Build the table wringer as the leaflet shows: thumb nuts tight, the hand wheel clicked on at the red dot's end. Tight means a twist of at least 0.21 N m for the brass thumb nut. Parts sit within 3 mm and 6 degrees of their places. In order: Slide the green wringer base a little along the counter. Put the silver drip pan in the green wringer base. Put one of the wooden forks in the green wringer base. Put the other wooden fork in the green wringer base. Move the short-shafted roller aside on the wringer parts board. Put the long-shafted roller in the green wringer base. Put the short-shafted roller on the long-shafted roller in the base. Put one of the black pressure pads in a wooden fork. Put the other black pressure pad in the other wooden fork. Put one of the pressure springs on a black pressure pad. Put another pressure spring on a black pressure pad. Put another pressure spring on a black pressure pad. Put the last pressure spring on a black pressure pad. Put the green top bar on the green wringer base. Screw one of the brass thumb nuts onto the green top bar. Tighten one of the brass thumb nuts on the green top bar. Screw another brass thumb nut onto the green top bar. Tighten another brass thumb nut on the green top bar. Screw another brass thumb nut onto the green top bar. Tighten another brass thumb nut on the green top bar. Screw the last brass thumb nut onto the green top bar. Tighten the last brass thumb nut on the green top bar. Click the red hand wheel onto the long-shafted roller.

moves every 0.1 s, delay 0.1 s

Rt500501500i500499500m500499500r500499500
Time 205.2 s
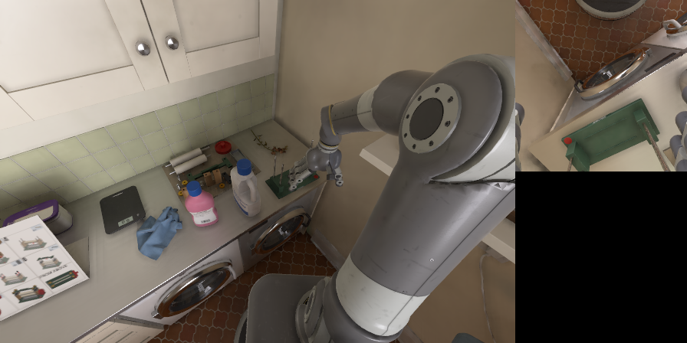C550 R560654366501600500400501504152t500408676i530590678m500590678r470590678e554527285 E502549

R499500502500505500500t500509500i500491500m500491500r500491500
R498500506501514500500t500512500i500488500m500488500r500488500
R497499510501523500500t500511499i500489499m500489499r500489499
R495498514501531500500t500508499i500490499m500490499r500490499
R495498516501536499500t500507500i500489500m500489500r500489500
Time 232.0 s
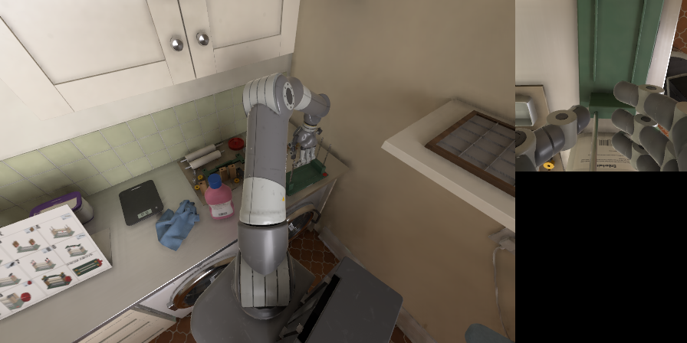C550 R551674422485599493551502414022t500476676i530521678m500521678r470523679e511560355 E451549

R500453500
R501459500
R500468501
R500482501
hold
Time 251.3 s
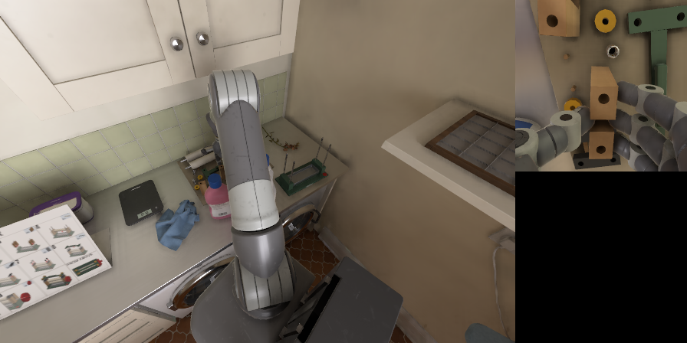C550 R466688420500600499459501591013t500481674i530520677m500518677r470521677e493554348 E451549

R501484500e503493494
R500494500e500498498
hold
hold
R509493501501505502500
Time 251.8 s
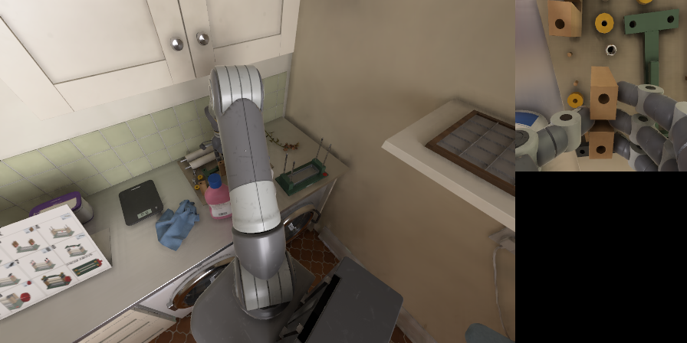C550 R466684420500600498460502591013t500481674i530520677m500518677r470521677e494553347 E451549

R518485502501511503500
R529477503502517503500
R535473503502521503500
R538470502502522504500
R539469501502523503500
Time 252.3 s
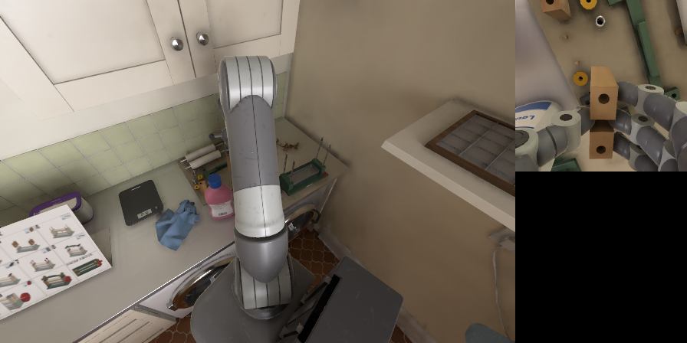C550 R481672421494600503491496600013t500481674i530520677m500518677r470520677e502544339 E451549

R539468502503524502500
R538469501502523501500
R539469499501523500500
R539469497501523500500
R540470494500522499500
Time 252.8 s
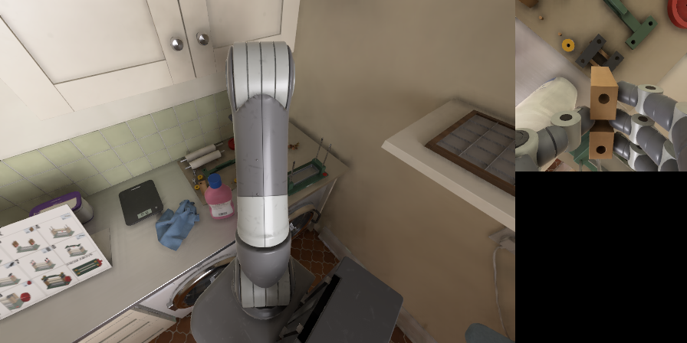C550 R503654421495599510536492593013t500481674i530520677m500518677r470520677e506536327 E451549

R540472492498522498500
R541475490498521498500
R542478487497521498500
R543480483497521499500
R542482482497520499500
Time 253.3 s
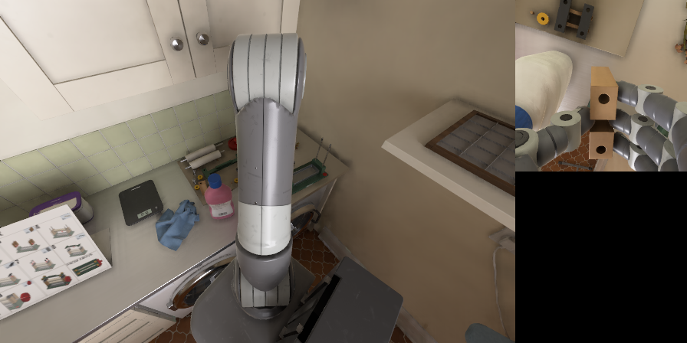C550 R526641415501600507571494571013t500481674i530520677m500518677r470520677e509532320 E451549

R539489482496519499500
R535497484496517499500
R523507491498511499500
R509513497499504499500
R501510499t500524489i500484494r500483494
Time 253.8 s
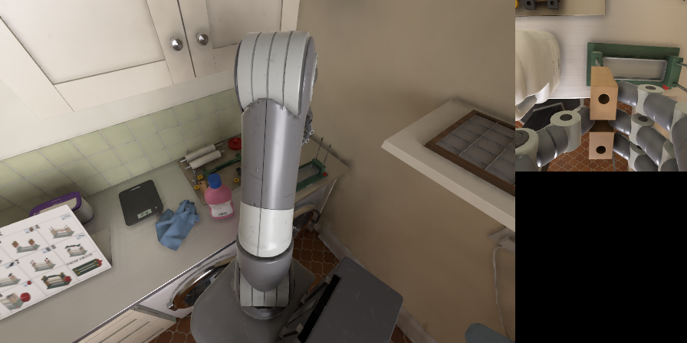C550 R541641408503600502586496551013t500481674i530520677m500518677r470520677e511532320 E451549

hold
hold
hold
R500501500
R499503500500501499500
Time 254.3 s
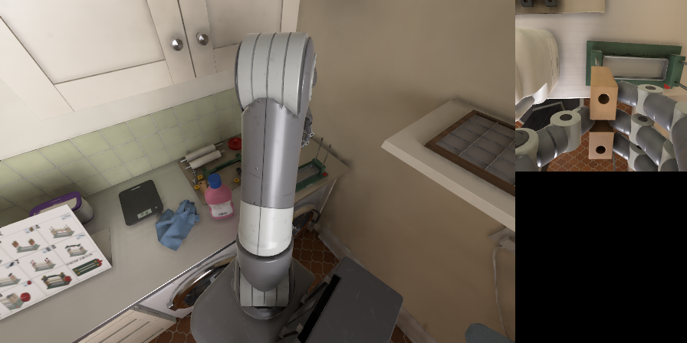C550 R541642408504600502586496551013t500481674i530520677m500517677r470520677e511532320 E451549

R500503500
R500502500500500500500
R500502500
R500502500
R500503500
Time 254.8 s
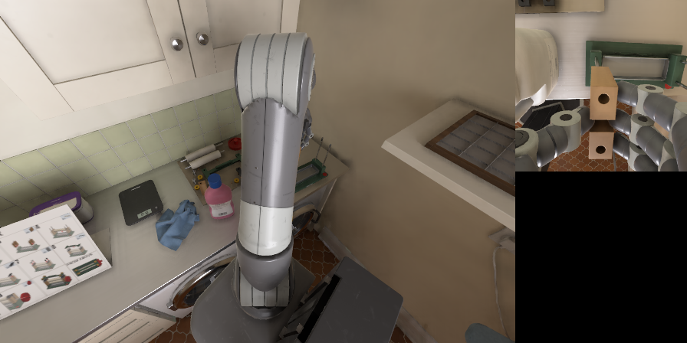C550 R541644408504600502586495551013t500481674i530520677m500517677r470520677e511532320 E451549

R500503500
R500502500
hold
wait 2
R500503500
R500506499
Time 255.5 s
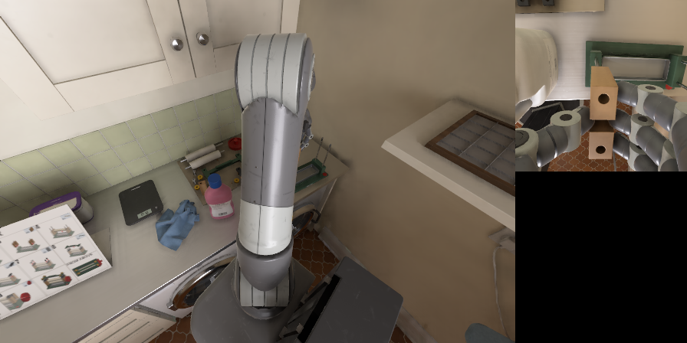C550 R541645408504600502586495551013t500481674i530520677m500517677r470520678e511533321 E451549

R499506499
R499505500
R500504500
R500504500
R500503500
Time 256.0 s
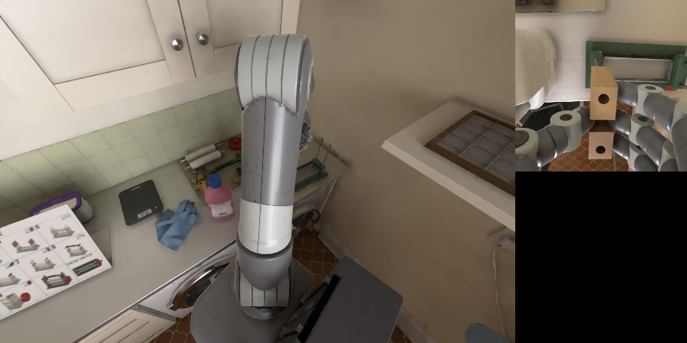C550 R541648408504600502586495551013t500481674i530520677m500517677r470520678e511533322 E451549

R500502500
R500501500
Rt500523490i500483494m500489496r500482493
hold
hold
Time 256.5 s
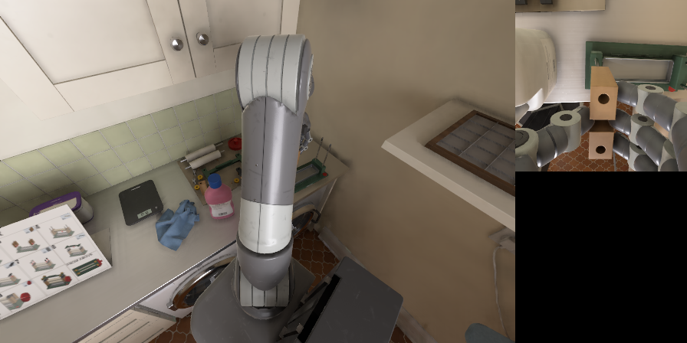C550 R541649408504600502586495551013t500481674i530520677m500517677r470520677e511533323 E451549

R499510499
R500522499
R500530500
R500534500e505508514
R500535500
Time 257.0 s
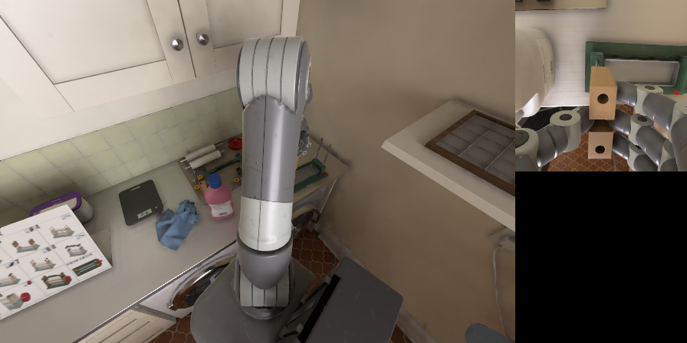C550 R541660408504600502586496551013t500481674i530519677m500517677r470520677e512536328 E451549

R501535500
R500535500
R500533500
R500527500
R500520499
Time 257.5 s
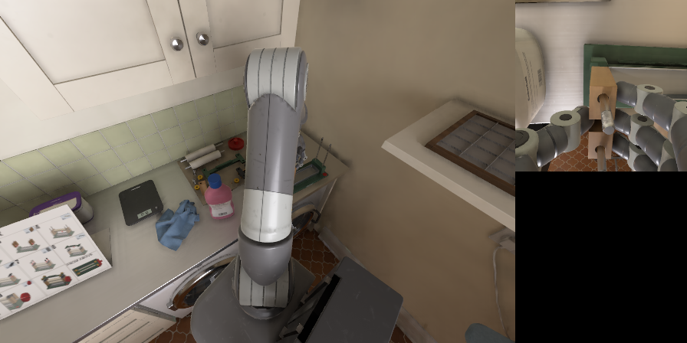C550 R541679408504600502586496551013t500481674i530519677m500517677r470520677e513543338 E451549

R500510499
hold
hold
hold
R500501500t500512495i500492497m500495498r500491497
Rt500499500i500499500m500499500r500499500
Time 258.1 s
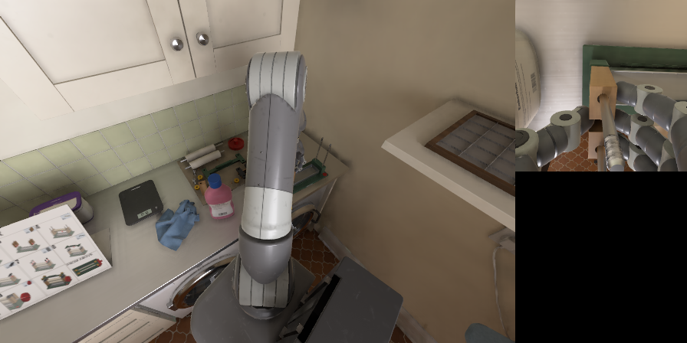C550 R541683408504600502586495551014t500480674i530520677m500517677r470520678e514544339 E451549

Rt500498500i500501500m500501500r500501500
Rt500498500i500503500m500503500r500503500
Rt500497500i500504500m500504500r500504500
Rt500494500i500506500m500507500r500506500
Rt500493501m500508501
Rt500495501m500506501
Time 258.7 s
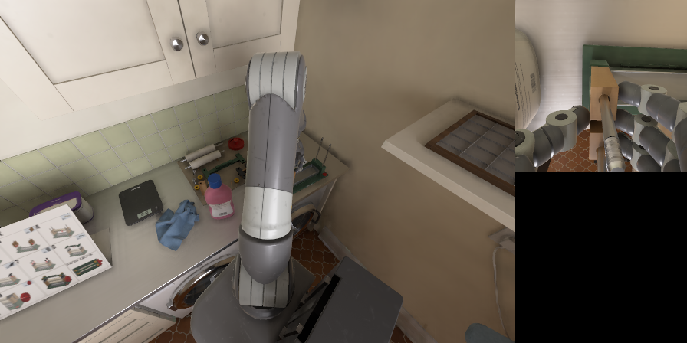C550 R541683408504600502586495551025t500475675i530525678m500523677r470526678e514544339 E451549

hold
hold
R500493499t500499500
R500482499
R500470501500499500500
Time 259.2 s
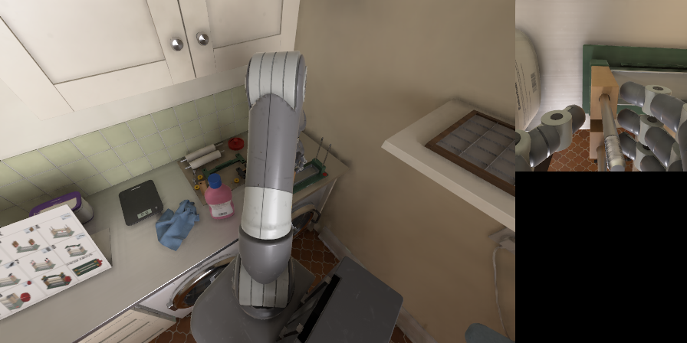C550 R541681408504600502586495551033t500471676i530527678m500527678r470527678e513542337 E451549

R502459503501497500500
R500452506502494501500
R494449507503491501500
R484452506503489501500
R473457503503487501500
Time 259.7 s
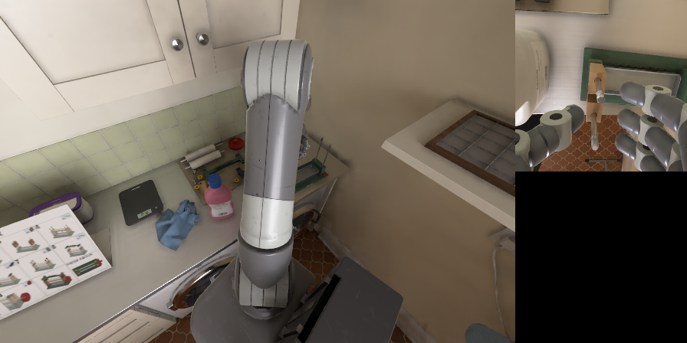C550 R539656411503600507580494560034t500471676i530527678m500527678r470528678e512534323 E451549

R464465502504486501500
R457472501504485501500
R454481499503485501500
R451490497503484501500
R449499496503483501500
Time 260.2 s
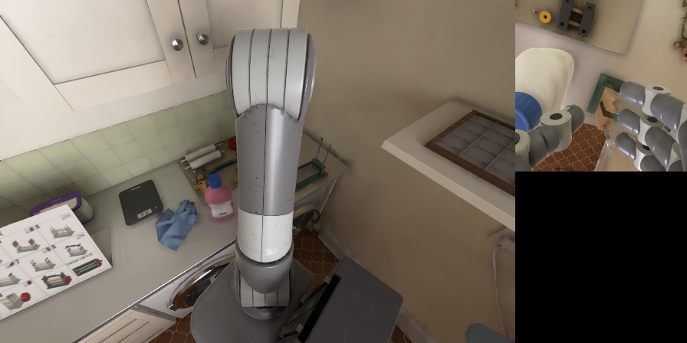C550 R517641411498599514560490579034t500471676i530527678m500527678r470528678e508528311 E451549

R449506496502483502500
R450512497502484502500
R452518496501484501500
R453521496501483501500
R453524496500484501500
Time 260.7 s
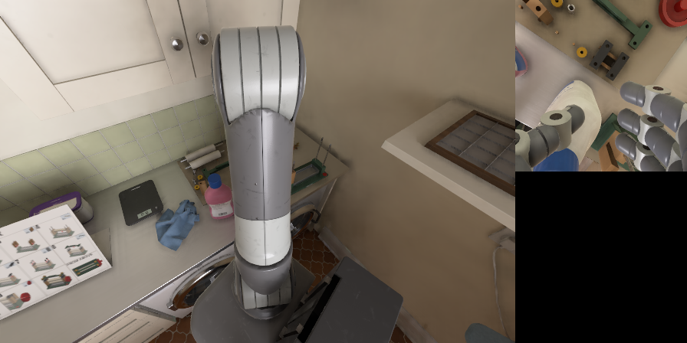C550 R489647409492598516532487594034t500471676i530527678m500527678r470528678e504529312 E451549

R455525496499484500500
R455527497498483500500e493510522
R456527497497482499500
R457527496497482497500
R457528493497481496500
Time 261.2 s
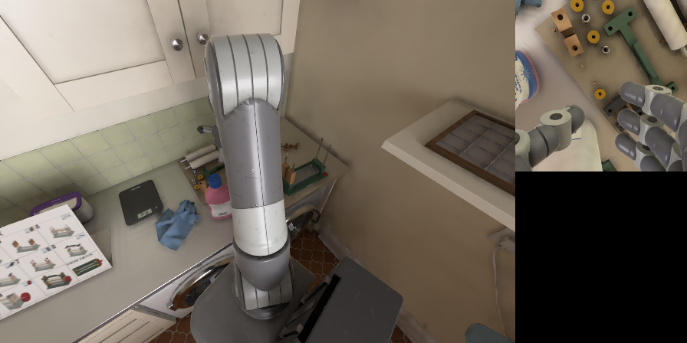C550 R465661407489599509500491600034t500471676i530527678m500527678r470528678e497535324 E451549

R458531489496480495500
R463532485496481494500
R470532482497483494500
R480529484498487495500
R491524491499494497500
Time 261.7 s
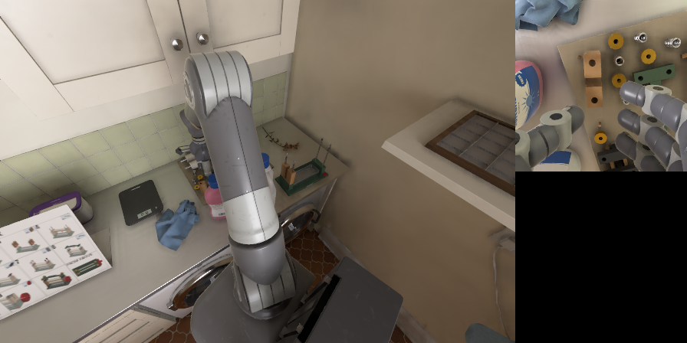C550 R445679399499600499465500594034t500471676i530527678m500527678r470528678e485544335 E451549

R498516497
R501507499
R501501499500499501500
hold
R500500500500500500500
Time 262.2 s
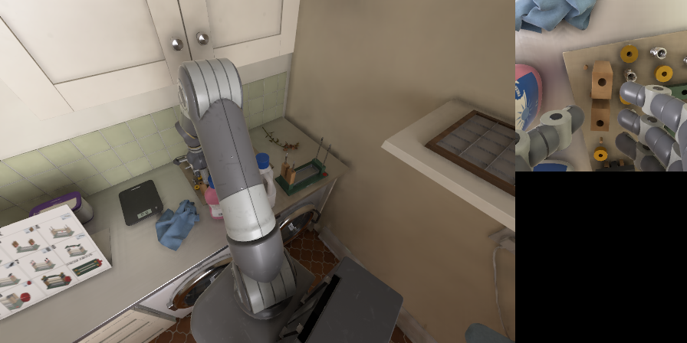C550 R444684397500600499461501592034t500471676i530527678m500527678r470528678e484546337 E451549

R499505500
R498515500
R499522500
R500522500
R501517499
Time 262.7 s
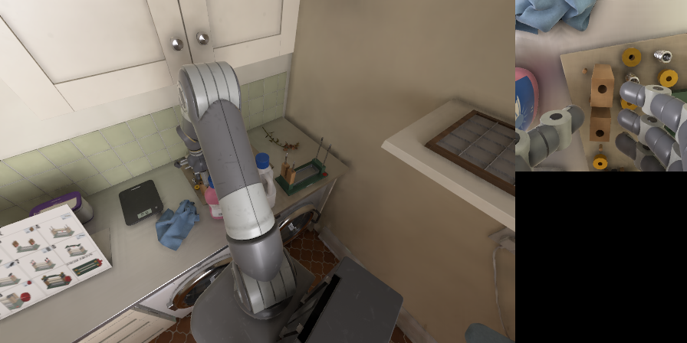C550 R444691397500600498461502592034t500471676i530527678m500527678r470528678e481550340 E451549

R501510499
R500505500
hold
R500500500
hold
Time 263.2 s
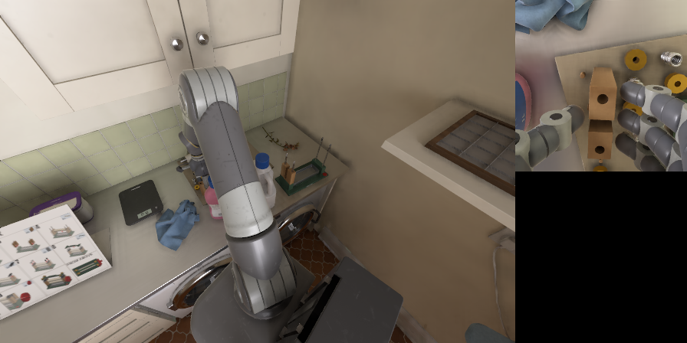C550 R444696397500600498461501592034t500471676i530527678m500527678r470528678e481551342 E451549

hold
Rt500508500i500492500m500492500r500492500
Rt500511500i500489500m500488500r500489500
Rt500505500i500497500m500497500r500497500
Rt500508498i500497499m500496499r500496499
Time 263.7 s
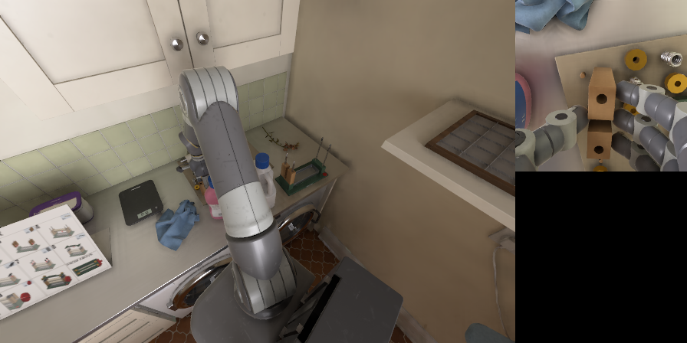C550 R444695397500600499461501592019t500477676i530521678m500519678r470521678e481551342 E451549

Rt500517493i500492497m500493497r500492497
Rt500526487i500485494m500486494r500485494
R500498500t500526487i500484494m500486495r500484494
R500496500i500483494m500486495r500483494
R500491500t500525488
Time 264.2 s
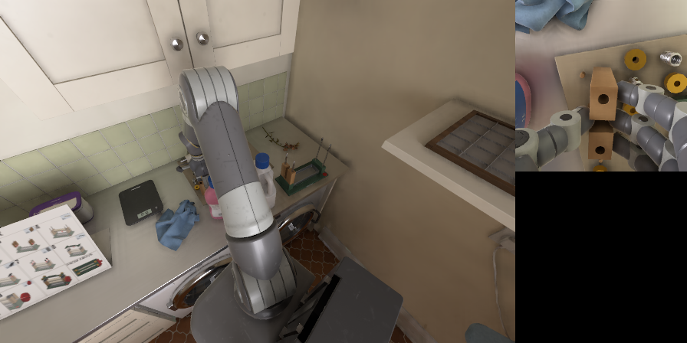C550 R444695397500600499461501592013t500481674i530520677m500518677r470520677e481551341 E451549

R500486500
R500480500
R500475500
R500479500
R500490500
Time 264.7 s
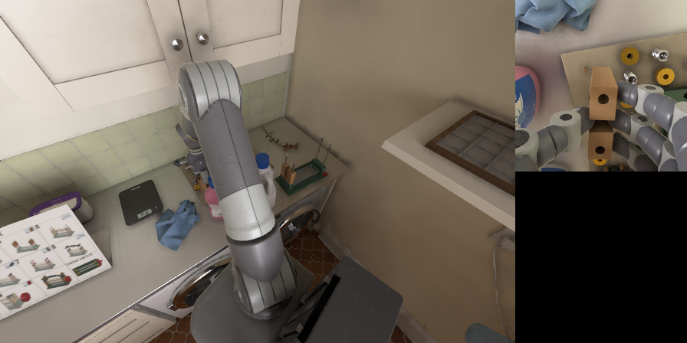C550 R444684397500600499461501592013t500481674i530520677m500517677r470520677e483546337 E451549

hold
hold
hold
R508495506500503500500
R518491514500507501500
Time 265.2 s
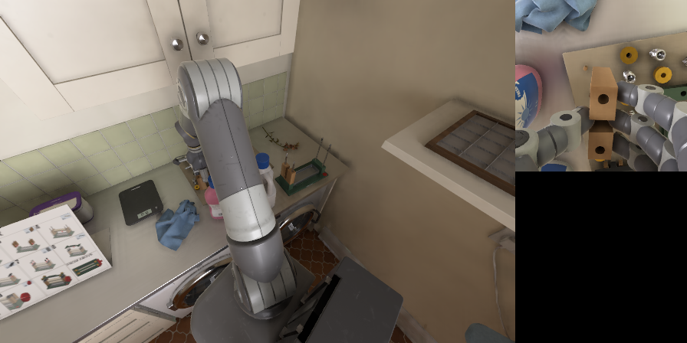C550 R445683398500600499463501593013t500481674i530520677m500517677r470520677e484546337 E451549

R529486521500511502500
R538483524500514502500
R542482524500516502500
R544482522500516502500e523495500
R545482521501516502500
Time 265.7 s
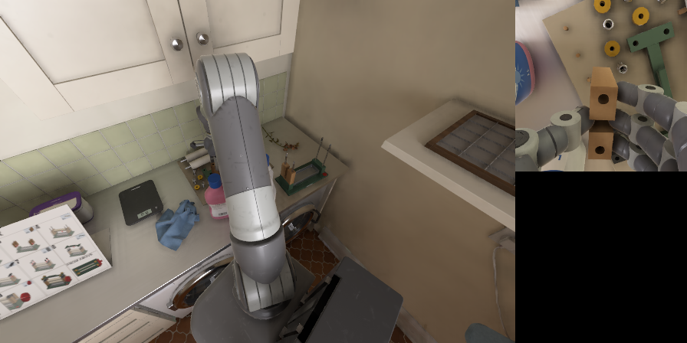C550 R465675410496600499488500599013t500481674i530520677m500517677r470520677e494543337 E451549

R547481520501516502500
R547481518501515502500
R547481517501515501500
R547482515501514500500
R547482515501514500500
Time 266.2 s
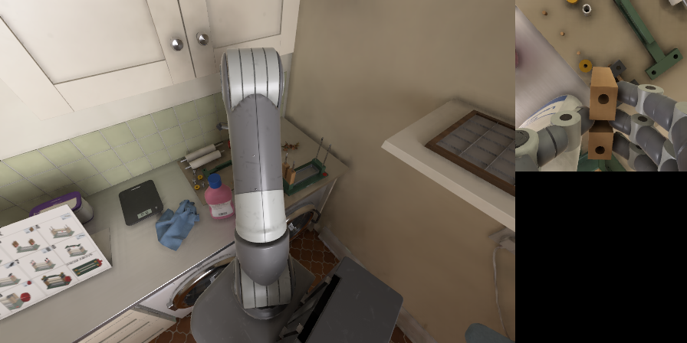C550 R491664420493600503518498598013t500481674i530520677m500517677r470520677e504541335 E451549

R548483514501514500500
R548483513501514500500
R549483512500513500500
R549483511500513500500
R549483509500513499500
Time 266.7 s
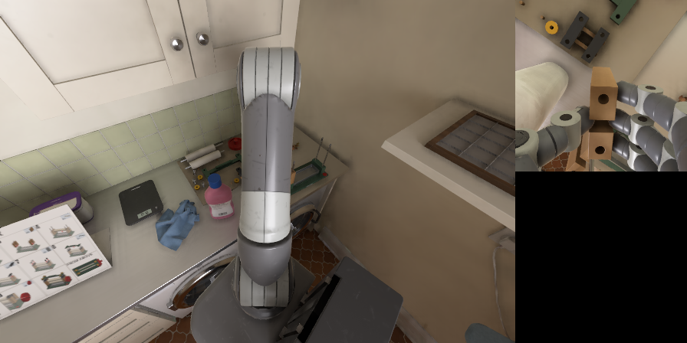C550 R518655428494600505543498590013t500481674i530520677m500517677r470520677e511541335 E451549

R549483508500513499500
R549483506499513499500
R550484505499512499500
R550485506499512499500
R550485506499512499500
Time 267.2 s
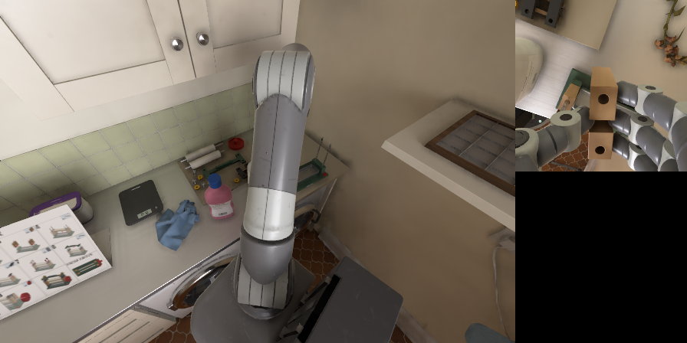C550 R545646432497600505564498577013t500481674i530520677m500517677r470520677e518544339 E451549

R551485505499512498500
R551486505498512499500e521514512
R552488505498512499500e524518513
R553490504499512499500
R549493503499511499500
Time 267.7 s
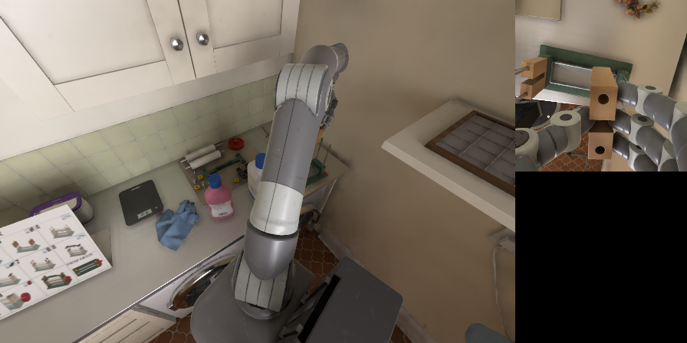C550 R574639434499600502580499560013t500481674i530520677m500517677r470520677e530553345 E451549

R543497503499510499500
R529507502499507499500
R513514501t500524489i500483494m500488496r500483494
R503510500500501500500
hold
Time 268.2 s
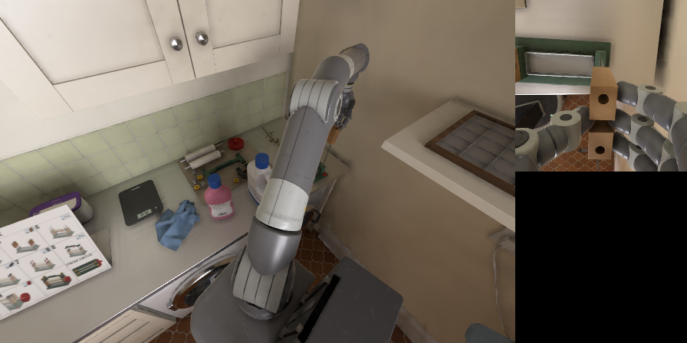C550 R587642435500600500586500551013t500481674i530520677m500517677r470520678e537561350 E451549

hold
hold
R499501501501500498500
R499503501501499498500
R500502500
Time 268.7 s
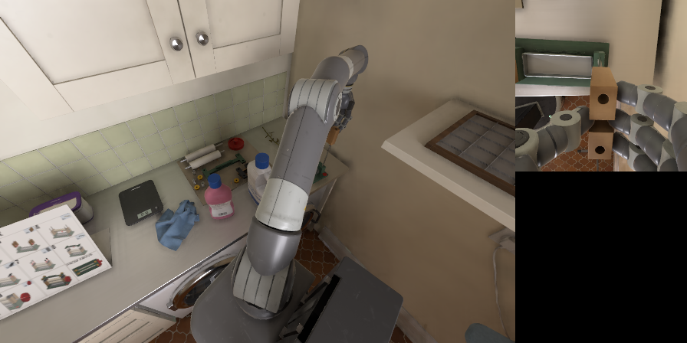C550 R587643436501600502586498552013t500481674i530520677m500517677r470520678e536561350 E451549

R501502500
R500503500
R499503499
R500502499
R501502500
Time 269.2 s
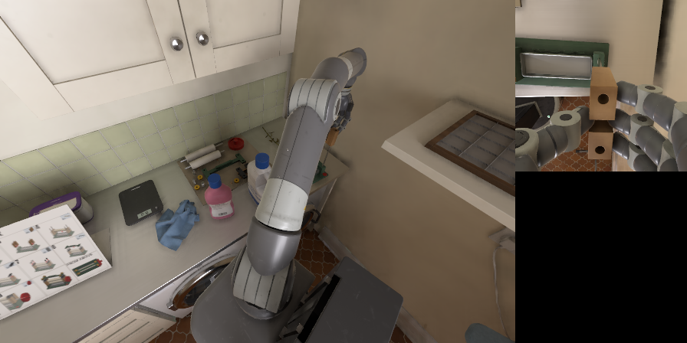C550 R587644436502600501585498552013t500481674i530520677m500517677r470520678e536561350 E451549

R500502500
hold
hold
hold
hold
hold
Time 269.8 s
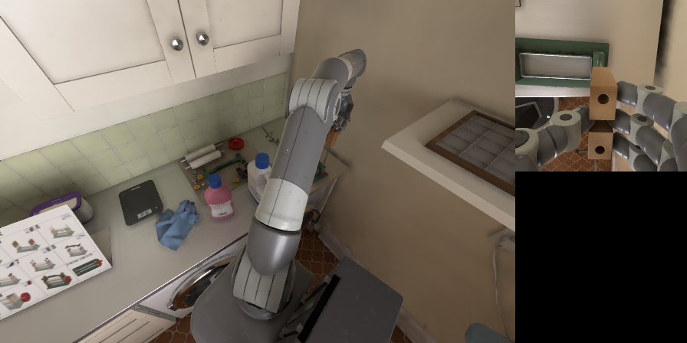C550 R587645436502600502585498552013t500481674i530520677m500517677r470520678e536561350 E451549

R500502500
R500505500
R500507499
R500506500
R500504500
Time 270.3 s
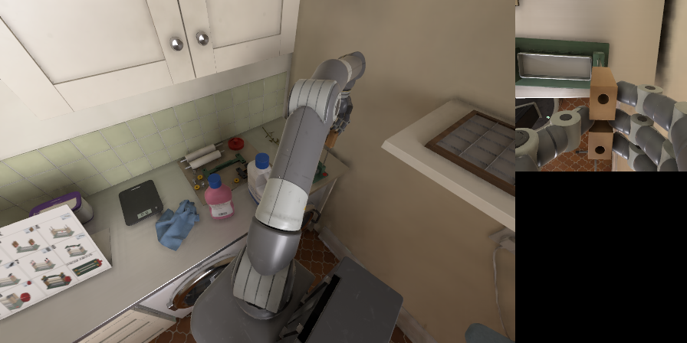C550 R587648436502600502585498552013t500481674i530520677m500517677r470520678e536561351 E451549

R500503500
R500503499
R499503499
hold
R500500500
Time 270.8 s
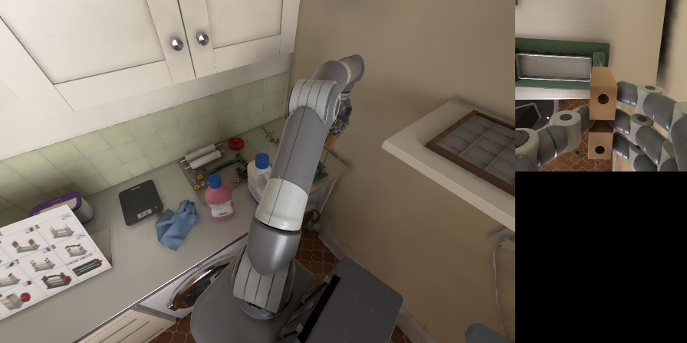C550 R587649436501600502585498552013t500481674i530520677m500517677r470520678e536562351 E451549

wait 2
R500510500
R500521500
R499529500i500482493r500482493
R499533501
R500535500
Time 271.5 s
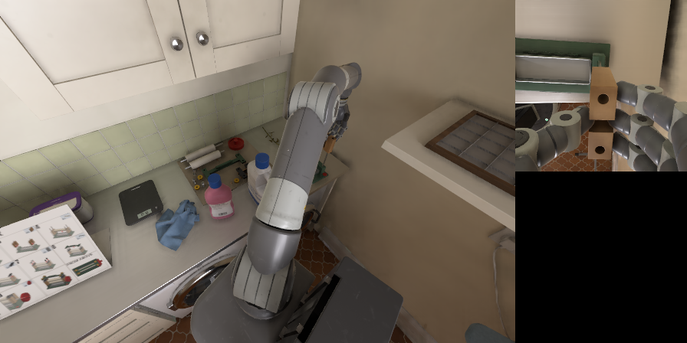C550 R587659436501600501585498552013t500481674i530520677m500517677r470520678e537565353 E451549

R500536500
R500535500
R500534499
R500527499
R500520499
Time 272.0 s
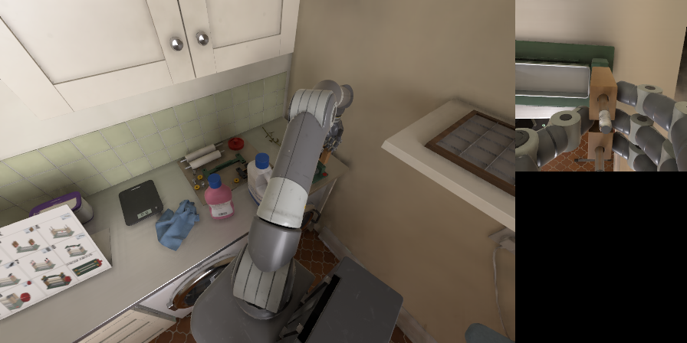C550 R587679436501600501585498552013t500481674i530520677m500517677r470520678e538571357 E451549

R500509500
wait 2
R500501499t500518493i500487495m500491497r500487495
Rt500506498i500495499m500497499r500495499
Rt500499500i500501500m500501500r500501500
R500501500t500498500i500502500m500502500r500502500
